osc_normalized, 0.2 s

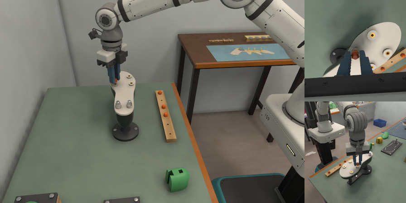R 725 -178 946, 0 0 -100, -59 -81 0, 17. Camera 666 557 1404, -9 -79 -61, -100 9 2

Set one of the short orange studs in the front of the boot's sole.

[0.000, 0.002, -0.032, 0.000, 0.000, 0.000, 1.00]
